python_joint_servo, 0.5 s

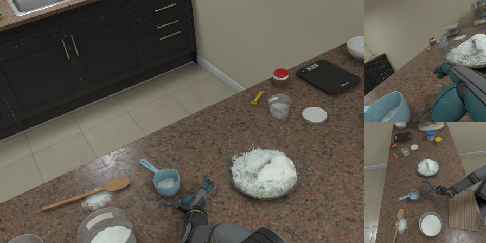R joints 39 39 -1 99 56 -43 42, 467 -459 963, 75 -55 -37, -59 -81 0, 81, tips 13 -31 89, 18 110 90, 3 111 91. Torso joints 530. Camera 186 222 1834, 27 -72 -63, -96 -25 -12
arm.servo_j([0.673, 0.686, -0.016, 1.735, 0.977, -0.743, 0.731])
arm.gripper.move(0.081)
arm.move_thumb(0.013, -0.031, 0.089)
arm.move_index(0.018, 0.110, 0.090)
arm.move_middle(0.003, 0.111, 0.091)
torso.move(0.530)

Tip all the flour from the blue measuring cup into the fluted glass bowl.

arm.servo_j([0.658, 0.812, -0.013, 1.551, 1.052, -0.723, 0.647])
arm.move_thumb(0.013, -0.020, 0.098)
arm.move_index(0.018, 0.098, 0.099)
arm.move_middle(0.003, 0.099, 0.100)
